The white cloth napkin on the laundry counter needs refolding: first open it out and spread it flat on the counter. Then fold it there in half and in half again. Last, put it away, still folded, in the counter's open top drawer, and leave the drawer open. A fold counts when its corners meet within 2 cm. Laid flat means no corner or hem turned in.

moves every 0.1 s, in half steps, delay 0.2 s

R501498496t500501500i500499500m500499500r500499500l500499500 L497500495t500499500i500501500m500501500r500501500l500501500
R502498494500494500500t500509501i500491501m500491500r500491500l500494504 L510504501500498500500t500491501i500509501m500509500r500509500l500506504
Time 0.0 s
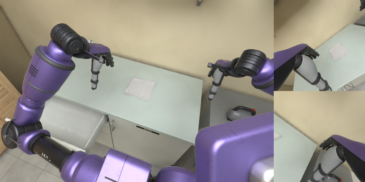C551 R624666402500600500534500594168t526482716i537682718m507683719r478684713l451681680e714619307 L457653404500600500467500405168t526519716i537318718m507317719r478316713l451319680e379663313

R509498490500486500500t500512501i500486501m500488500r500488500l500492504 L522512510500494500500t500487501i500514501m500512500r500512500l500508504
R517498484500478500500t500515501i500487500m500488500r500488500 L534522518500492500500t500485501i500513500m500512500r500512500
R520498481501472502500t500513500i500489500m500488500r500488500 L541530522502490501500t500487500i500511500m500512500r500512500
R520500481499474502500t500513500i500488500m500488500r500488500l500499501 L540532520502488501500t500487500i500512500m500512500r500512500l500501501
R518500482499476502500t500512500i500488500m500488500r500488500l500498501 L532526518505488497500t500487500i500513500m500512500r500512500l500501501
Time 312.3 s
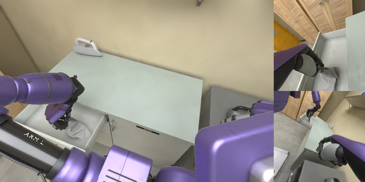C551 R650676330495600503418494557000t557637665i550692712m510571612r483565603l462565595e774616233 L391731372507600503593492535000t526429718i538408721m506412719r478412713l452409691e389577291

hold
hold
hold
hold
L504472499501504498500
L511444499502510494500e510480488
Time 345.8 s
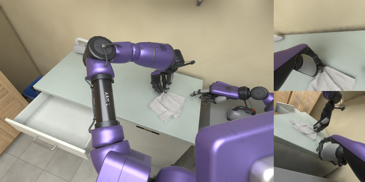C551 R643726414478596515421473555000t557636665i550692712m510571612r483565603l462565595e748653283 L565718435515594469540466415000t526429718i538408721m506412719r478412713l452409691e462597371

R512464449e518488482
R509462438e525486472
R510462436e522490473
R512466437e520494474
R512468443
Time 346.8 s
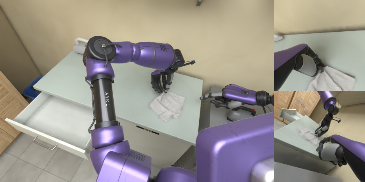C551 R649710393478596517421473555000t557636665i550692712m510571612r483565603l462565595e762643266 L565717434515594469540466415000t526429718i538408721m506412719r478412713l452409691e462597371

hold
hold
hold
hold
hold
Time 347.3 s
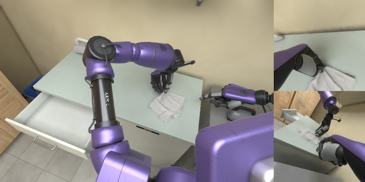C551 R649710393478596515421474555000t557636665i550692712m510571612r483565603l462565595e761643267 L565718434515594469540466415000t526429718i538408721m506412719r478412713l452409691e462597371

hold
L498498499505500504500t503473490l500499500e523520513
L498498501509500505500t502484493i498509496m501499498r500493501l498493501e523524515
L498498499511500505500t501507498i499489499m501481501r499479501l498485501
L498496499513500506500t501522501i499478500m501474501r500474500l501478500e525518513
L498496501512500508500t501529501i499473499m501479500r501482500l501477499e525524515
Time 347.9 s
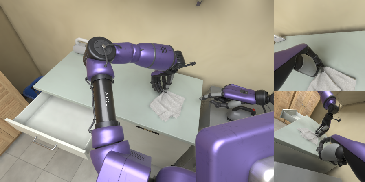C551 R649710393478597514421474555000t557636665i550692712m510571612r483565603l462565595e761643267 L564718435513596474541471414000t526429717i538407720m506410718r478407713l451404692e462597371

L498500501510500507500i500484499m500485500r501487499l501484499
L498500501511500505500t500509500i500492499l500490500e523524515
L498498501511500505500t500502500i500498500l500496500e520530516
L496498501510500507500e522530517
L498500501509500505500e522530517
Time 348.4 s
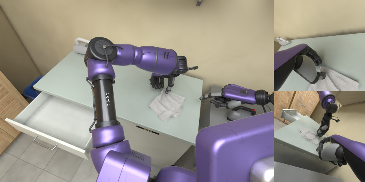C551 R649710393478597515421474555000t557636665i550692712m510571612r483565603l462565595e761643267 L563717437507599486542484411050t526457718i537380719m507381719r478380713l452376691e463598372

L498502499509500505500e520532516
L498500499511500505500e523528515
L498500501511500505500e523528515
L498498501511500505500e520534516
L491500510507500504500
